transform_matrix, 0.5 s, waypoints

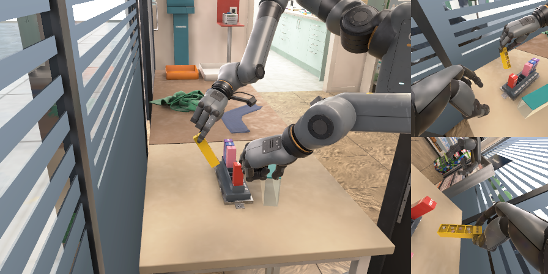R 461 -445 174, 51 -17 -84, 76 55 35, 6, tips 16 31 123, 25 63 125, 6 45 63, -14 43 56. L 495 -205 172, -35 -26 -90, -61 79 1, 28, tips 17 -16 123, 26 -77 125, 6 -44 75, -13 -40 66. Base. Camera 1044 193 552, -63 -66 -40, -73 69 1
right matrix: -0.407 0.757 0.510 0.461 0.815 0.553 -0.170 -0.445 -0.411 0.347 -0.843 0.174; gripper: 0.006; thumb: 0.016 0.031 0.123; index: 0.025 0.063 0.125; middle: 0.006 0.045 0.063; ring: -0.014 0.043 0.056
left matrix: -0.714 -0.609 -0.346 0.495 -0.553 0.793 -0.256 -0.205 0.430 0.009 -0.903 0.172; gripper: 0.028; thumb: 0.017 -0.016 0.123; index: 0.026 -0.077 0.125; middle: 0.006 -0.044 0.075; ring: -0.013 -0.040 0.066
base: 0.000 0.000 0.000

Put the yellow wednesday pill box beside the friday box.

right matrix: -0.446 0.728 0.521 0.498 0.792 0.592 -0.149 -0.423 -0.417 0.346 -0.841 0.174; gripper: 0.000; thumb: 0.021 0.046 0.119; index: 0.024 0.047 0.119; ring: -0.013 0.043 0.056
left matrix: -0.685 -0.647 -0.333 0.521 -0.588 0.762 -0.272 -0.180 0.430 0.009 -0.903 0.172; index: 0.027 -0.077 0.125
base: -0.015 0.001 -0.071
